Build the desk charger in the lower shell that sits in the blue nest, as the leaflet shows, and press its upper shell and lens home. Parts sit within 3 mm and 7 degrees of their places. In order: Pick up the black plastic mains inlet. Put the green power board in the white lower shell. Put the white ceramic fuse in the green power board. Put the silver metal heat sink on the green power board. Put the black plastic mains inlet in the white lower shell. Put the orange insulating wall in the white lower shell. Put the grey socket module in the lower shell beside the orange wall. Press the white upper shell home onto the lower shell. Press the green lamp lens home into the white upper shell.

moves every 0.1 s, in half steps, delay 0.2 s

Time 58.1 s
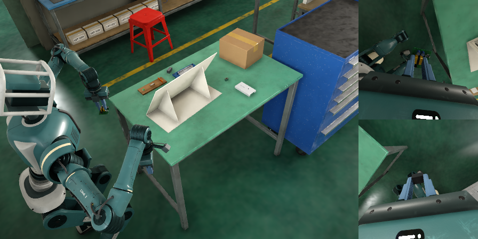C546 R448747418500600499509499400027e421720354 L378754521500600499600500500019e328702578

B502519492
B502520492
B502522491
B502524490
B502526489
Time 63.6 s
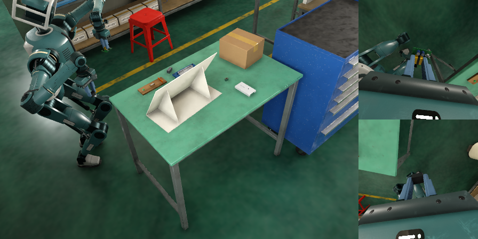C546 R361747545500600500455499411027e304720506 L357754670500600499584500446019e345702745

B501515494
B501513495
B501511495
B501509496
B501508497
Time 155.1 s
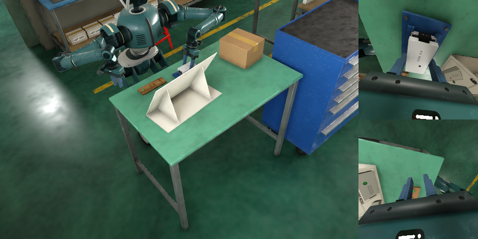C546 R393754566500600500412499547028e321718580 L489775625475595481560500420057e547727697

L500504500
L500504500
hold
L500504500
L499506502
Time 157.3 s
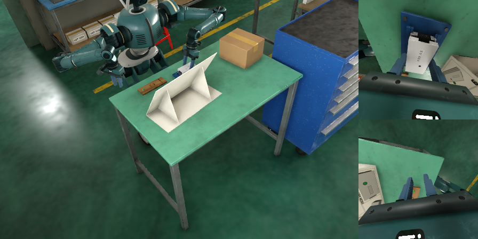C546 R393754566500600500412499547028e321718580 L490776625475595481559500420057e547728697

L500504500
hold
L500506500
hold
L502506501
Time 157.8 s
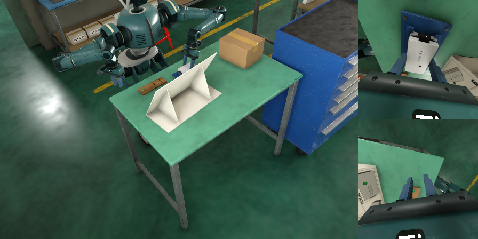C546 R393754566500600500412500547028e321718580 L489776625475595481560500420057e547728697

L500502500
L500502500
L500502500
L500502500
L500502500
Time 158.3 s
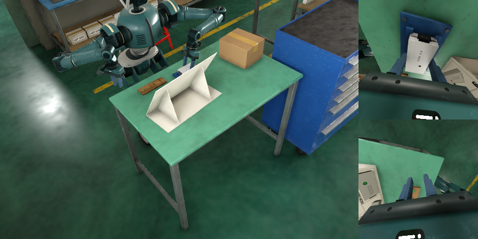C546 R393754566500600500412499547028e321718580 L490777625475595481560500420057e547728697

L500504500
hold
L500502500
L500502500
hold
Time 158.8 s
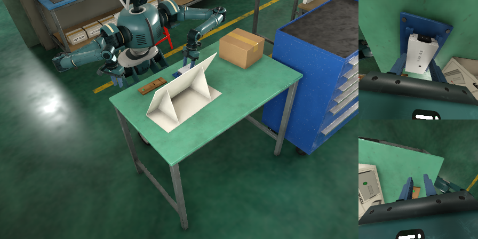C546 R393754566500600500412499547028e321718580 L490778625475595481560500420057e547729697

L500502500
L500502500
L500504500
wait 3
L500506500
L500510500
L500512500
L500514500
L500516500
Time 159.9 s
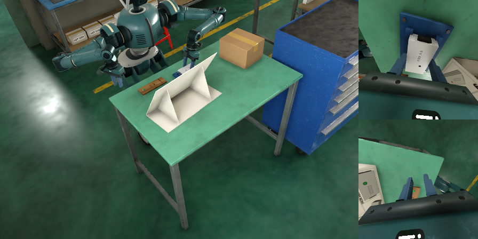C546 R392754567500600500412500547028e321718580 L489779625475595481560500420057e547729697

L500518500
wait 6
L500514500500500500490
L500510500
L500504500
L500502500500500500514
L500502500500500500513
hold
hold
hold
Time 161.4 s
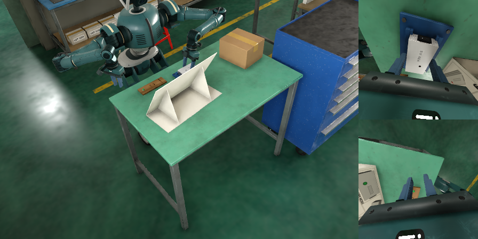C546 R393754566500600500412499547028e321719580 L489779625475595481560500420066e547729697

hold
R505504503500502500500 L502484501
R512508508500506500500 L503464502
R520512516500508500500 L505438503
R527518524500512500500 L505418506
R531518526500514500500 L509408508
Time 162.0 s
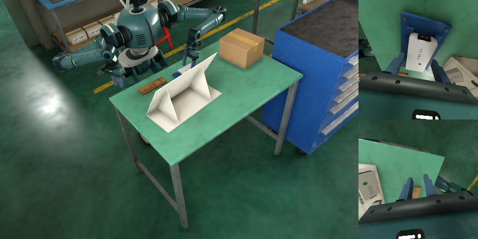C546 R394755567500600500413499550028e323718579 L490774625475595481560500420070e547726698

R531518526500514500500 L514410512
R531516526500514500500 L521414522
R529516525500514500500 L530424535503502499500e500466536
R529516525501514498500 L539444553505508493500
R529518525501514498500 L547462566505514489500
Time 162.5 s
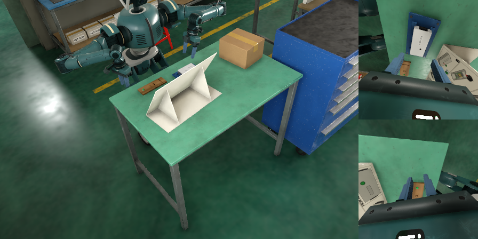C546 R401760573499600500419499559028e328717574 L493753628475595481560499420070e547719700

R529518525500514500500 L553480575506516487500
R529518525500512500500 L556490577508514488500
R530518523500514500500 L558496578508514488500
R530518523500514500500 L560494579507514490500
R529518525500514500500 L558494578505514489500
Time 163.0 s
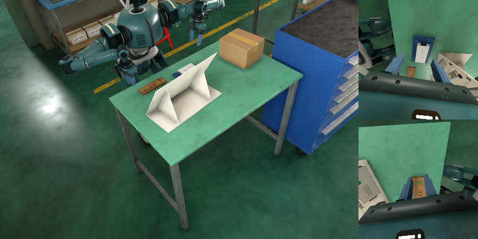C546 R410765581500600501428499569028e337717568 L507743647482598488550498414070e545716720

R529518525500514500500e538494480 L558494578505512489500
R529522522500514500500 L557496580508512488500
R528524519498514499500 L556494582508514488500
R522530517 L554492580505514489500
R517534514 L554490578505512489500
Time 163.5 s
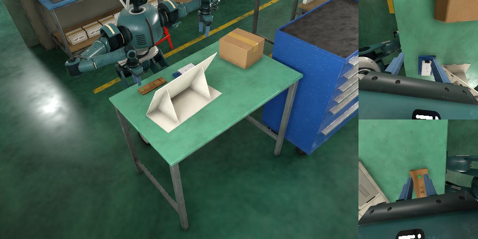C546 R417769586499600500436499577028e345716563 L520741666490599493541498409070e539718737

R510532510 L548492564506510492500
R507528505 L540494551506508492500
R505520503 L529496539505508493500e474492531
R503514502 L521498529503506495500
R503508502 L512498518
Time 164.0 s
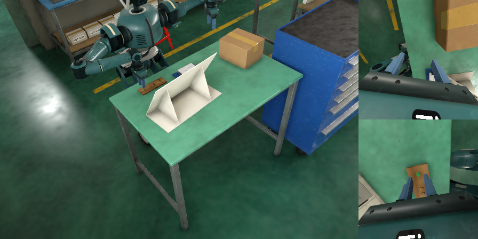C546 R421778589499600500439500579028e352719560 L533739685498600499530499405070e528719753

L506500509501500498500
hold
R500500500
hold
hold
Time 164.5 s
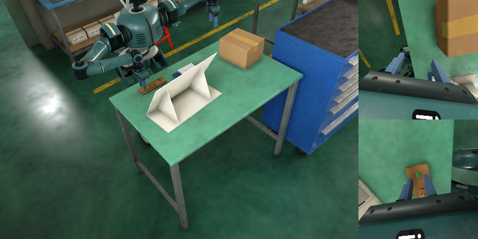C546 R421779590500600500439500579028e353719560 L536739688500600500528500404070e526718755

R500502500
R500506500
R500510500
R500510500
R499510502
R499510502
R498512499
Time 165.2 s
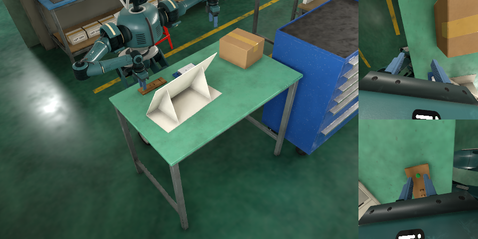C546 R421781590500600500439500579028e353720560 L536739688500600500528500404070e526718755

R498512499
R498510499
R500506500
R500504500
hold
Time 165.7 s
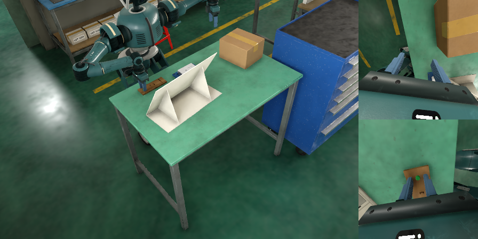C546 R421784590500600500439500579028e352721560 L536739688500600500528500404070e526718755

hold
hold
R500500500500500500493
hold
R500500500500500500493
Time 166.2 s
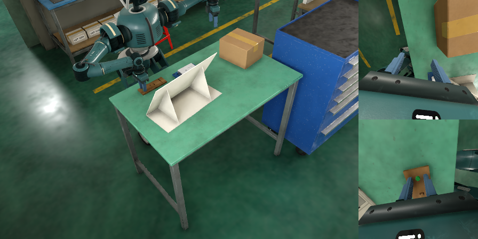C546 R421784590500600500439500579027e352722560 L536739688500600500528500404070e526718755

hold
R500500500500500500494
hold
R500500500500500500496
hold
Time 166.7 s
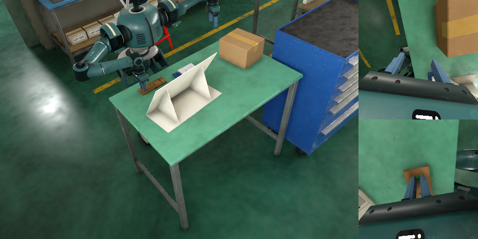C546 R421784590500600500439500579010e352722560 L536739688500600500528500404070e526718755

R500500500500500500497
R500500500500500500497
R500500500500500500497
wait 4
R500486500
R500470500
R502448501
R509434504
R531444514
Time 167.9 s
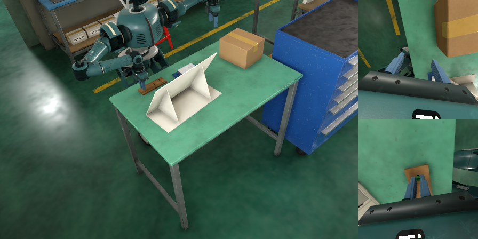C546 R421780590500600500439500579010e352720560 L536739688500600500528500404070e526718755

R552466526502500501500
R568484532e593480481
R573494535 Le499494502
R573500535
R572502532
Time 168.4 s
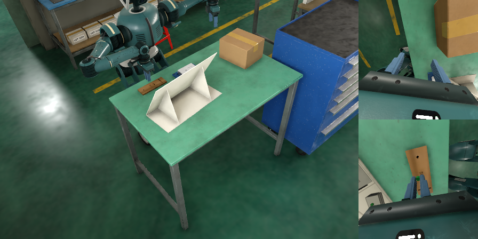C546 R432770595499600500439499579010e366714557 L536739688500600500528500404070e527719755

R574502534
R577498533
R576500535 L500500500
R574500534
R574498534
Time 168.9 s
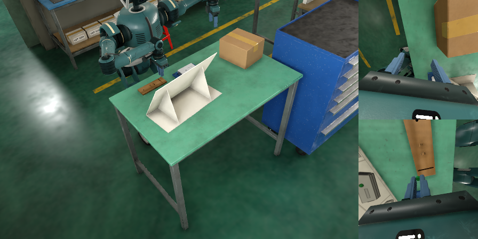C546 R454770605499600500439499579010e395712558 L536739688500600500528500404070e526718755

R574496534
R573496535
R573498535
R574500536
R573502535
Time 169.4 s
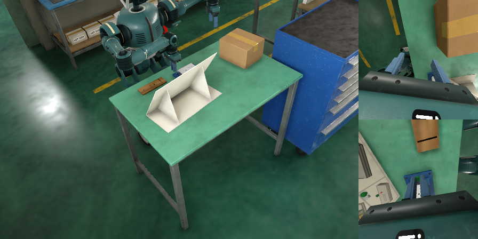C546 R473769614499600500439499579010e416712566 L536739688500600500528500404070e526718755

R563504531
R552508526
R531512514
R511516505
hold
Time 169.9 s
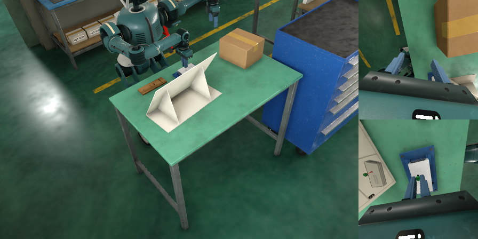C546 R487770621499600500439499579010e428713574 L536739688500600500528500404070e526718755

R498504499
hold
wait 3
R498500499
R497502498
R498502499
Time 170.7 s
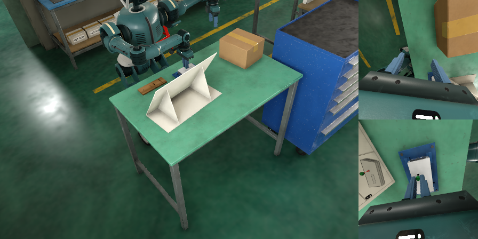C546 R488772621499600500439499579010e429714575 L536739688500600500528500404070e526718755

R500502500
R500504500
hold
hold
R500502500
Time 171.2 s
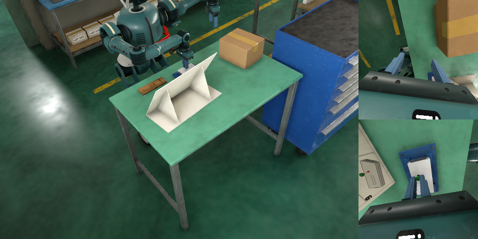C546 R487773621499600500439499579010e428715575 L536739688500600500528500404070e526718755

R500504500
R500504500
R500502500
R500502500
R500504500
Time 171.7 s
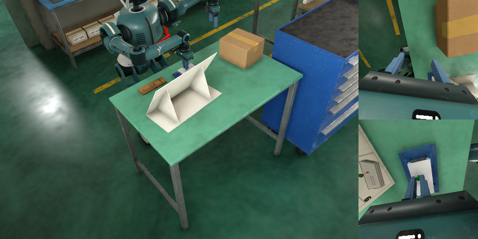C546 R487773621499600500439499579010e428715575 L536739688500600500528500404070e526718755

R500504500
R500504500
R500504500
hold
R500502500
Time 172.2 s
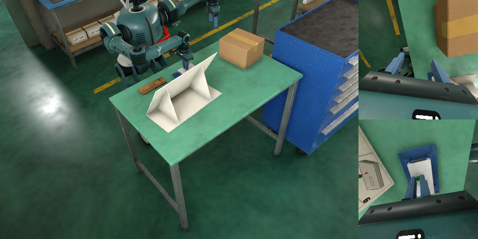C546 R487774621499600500439499579010e428716575 L536739688500600500528500404070e526718755

R500504500
hold
R501504498
R500500500
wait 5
R502500501
hold
R502500501
R503500499
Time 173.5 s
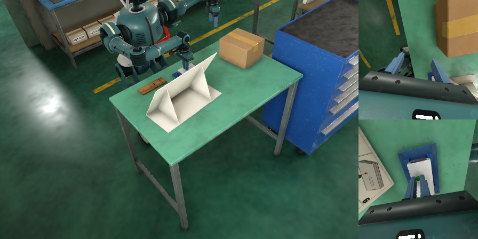C546 R487775621499600500439499579010e428716575 L536739688500600500528500404070e526718755

hold
R502500501
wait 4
R500502500
hold
R499502502
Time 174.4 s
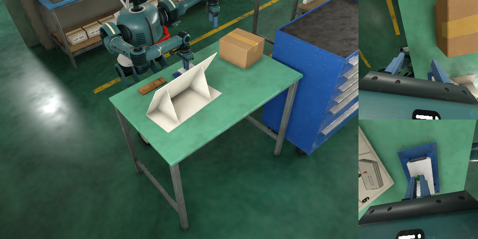C546 R488775621499600500439499579010e429716575 L536739688500600500528500404070e526718755

R499502502
R500504500
hold
R499502497
R498502499
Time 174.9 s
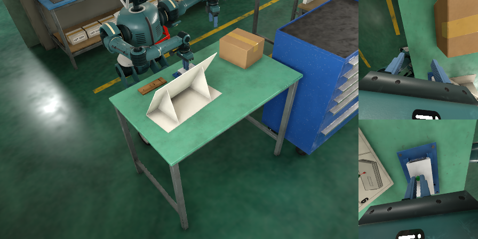C546 R488775621499600500439499579010e429716575 L536739688500600500528500404070e526718755

hold
R500502500
R500502500
R502504501
hold
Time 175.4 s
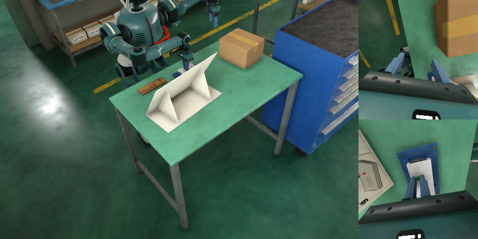C546 R488776621499600500439499579010e429716575 L536739688500600500528500404070e526718755

R500504500
hold
hold
R500504500
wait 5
R500504500
hold
R500506500
R500508500
R500510500
hold
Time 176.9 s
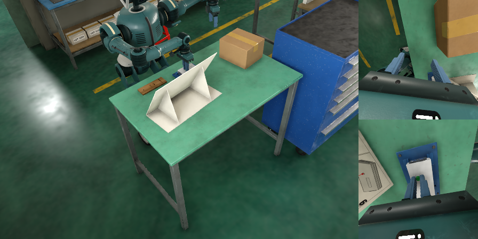C546 R488776621499600500439499579010e429717575 L536739688500600500528500404070e526718755

R500512500
hold
hold
hold
hold
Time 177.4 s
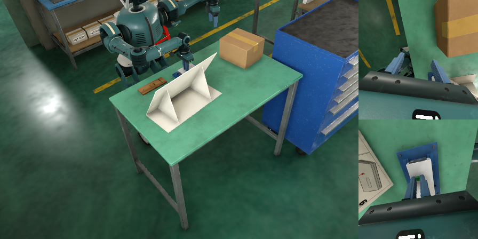C546 R488777621499600500439499579010e429717575 L536739688500600500528500404070e526718755

hold
hold
R500504500
R500500500
hold
R500498500
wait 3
R500500500500500500520
hold
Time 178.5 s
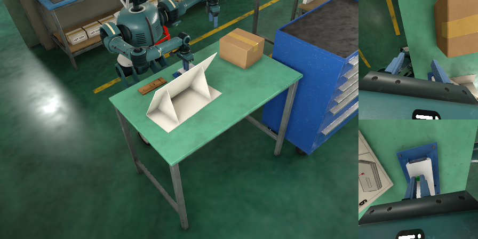C546 R488776621499600500439499579010e429717575 L536739688500600500528500404070e526718755

hold
hold
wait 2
R498488499
R498472499500500500504
R498448499
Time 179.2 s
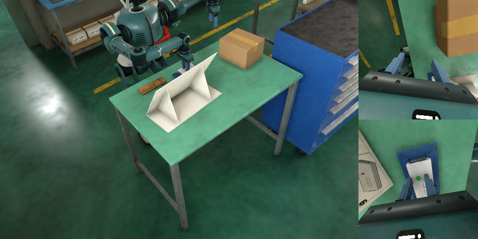C546 R488776621499600500439499579030e429717575 L536739688500600500528500404070e526718755

R496434502500500500509
R488428507
R479430513500500500509
R473432515
R470436516500500500509
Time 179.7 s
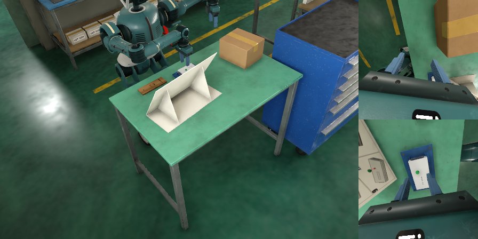C546 R486761622500600500439499579048e427708575 L536739688500600500528500404070e526718755

R469444513
R472452512500500500509
R480464508
R488476504
R494490501
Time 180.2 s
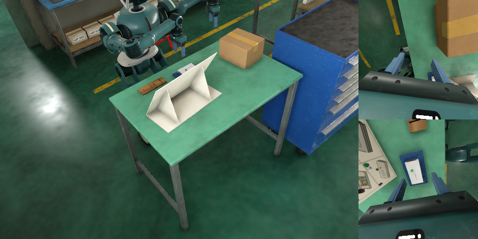C546 R478746626500600500439500579070e424701574 L536739688500600500528500404070e526718755

hold
hold
R500500500
hold
hold
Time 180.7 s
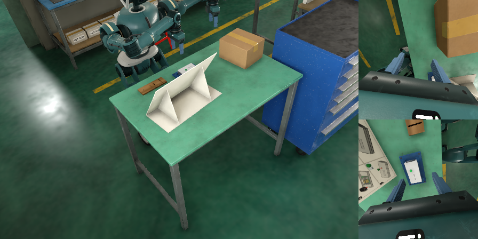C546 R477744626500600500439500579070e424700574 L536739688500600500528500404070e526718755

hold
hold
hold
hold
hold
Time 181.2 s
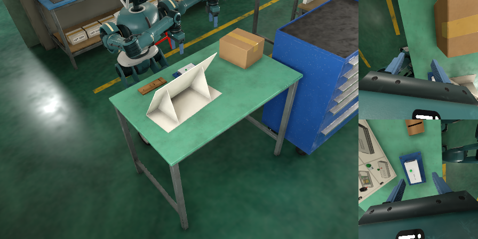C546 R477744626500600500439500579070e424700574 L536739688500600500528500404070e526718755

done
